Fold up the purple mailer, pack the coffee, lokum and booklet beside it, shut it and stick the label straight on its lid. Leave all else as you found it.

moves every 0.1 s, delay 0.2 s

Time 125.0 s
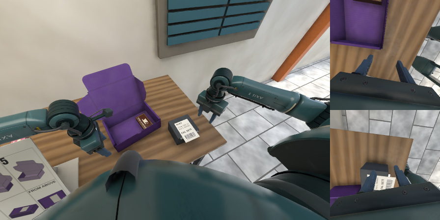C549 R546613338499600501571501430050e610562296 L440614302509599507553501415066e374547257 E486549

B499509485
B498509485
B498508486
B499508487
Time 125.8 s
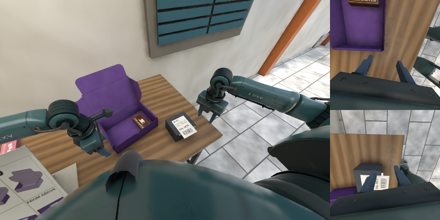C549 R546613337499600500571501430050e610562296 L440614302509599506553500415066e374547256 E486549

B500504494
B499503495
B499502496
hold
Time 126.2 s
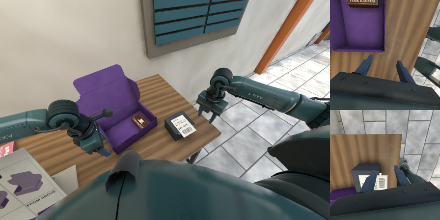C549 R546613337499600500571501430050e610562296 L440614302509599506553500415066e374547256 E486549

hold
hold
hold
hold
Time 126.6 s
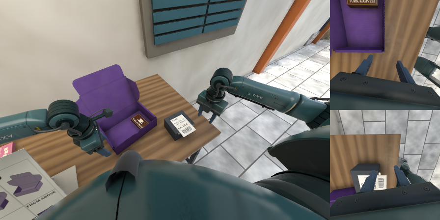C549 R546613337499600500571501430050e610562296 L440614302509599506553500415066e374547256 E486549

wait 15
B498502494
B494505483
B489509470
B485513459
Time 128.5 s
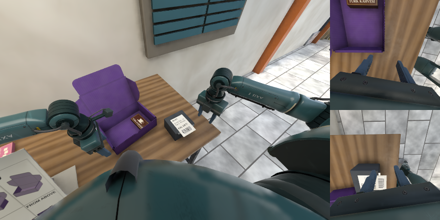C549 R546613337499600500571501430050e610562295 L440614302509599506553500415066e374547256 E486549

B481517448
B478520439
B476523432
B475524428
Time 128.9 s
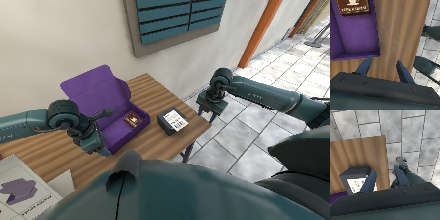C549 R546613337499600500571501430050e611562292 L440614302509599506553500415066e374547257 E486549

B473525423
B473525423
B473526422
B474525425
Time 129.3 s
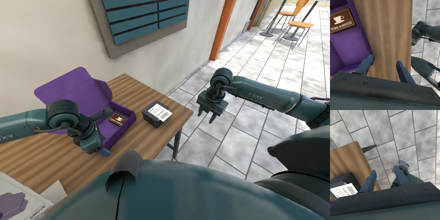C549 R546613337499600501571501430050e611562291 L440614302509599506553500415066e374547258 E486549

B476523431
B478521437
B480518444
B483515454
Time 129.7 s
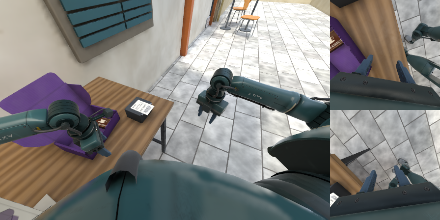C549 R546613338499600501571501430050e611562293 L440614302509599506553500415066e374547258 E486549

B488511466
B492507477
B496503489
hold
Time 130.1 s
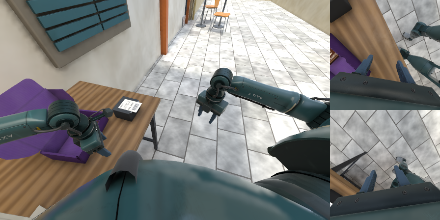C549 R546613338499600501571501430050e610562296 L440614302509599507553501415066e374547257 E486549

hold
L479501491500491500505
L457501481501481499503
L447502476501477499500
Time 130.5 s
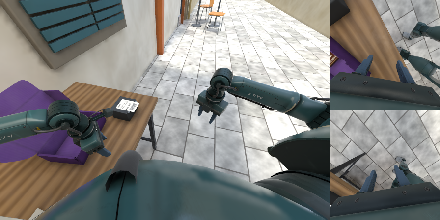C549 R546613337499600500571501430050e610562296 L440614302509599507554500416066e372547252 E486549

L447502478501478499500
L449501480501478499500
L450500480501478500503
L449501480501477500500
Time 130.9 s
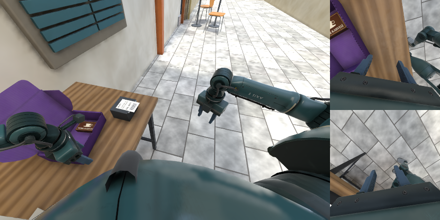C549 R546613338499600500571501430050e610562296 L417614292508599511579501438069e365543226 E486549

L449502482501477500504
L448502482500478500500
L449501482500478499500
L449501480501478499500
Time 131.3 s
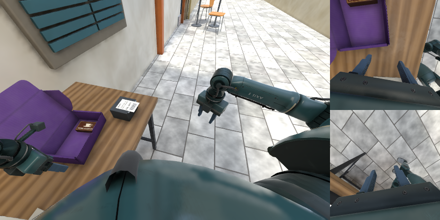C549 R546613338499600500571501430050e610562297 L395615284504599515595501468074e366538207 E486549

L448501479501478500503
L449502477501478501500e509494472
L451504475501477501500e509497474
L455503471501477501500
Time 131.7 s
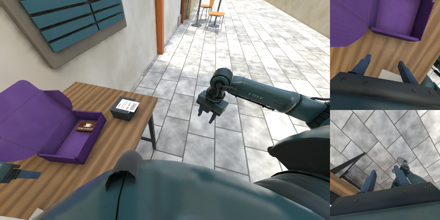C549 R546613338499600500571501430050e610563297 L373615275500599516600500501077e370534193 E486549

L458502466501477500500
L460503461501478500500
L463503460501478501504
L463503459501478501500e513495479
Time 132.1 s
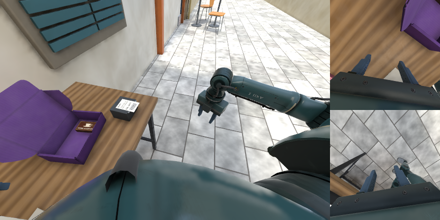C549 R546613338499600501571501430050e610562296 L353617261494598517594500535077e375532183 E486549

L463502458501478501505e512497482
L463502458501478501500e511498484
L464502457500478501504e508499489
L464501457500477502500e506499492
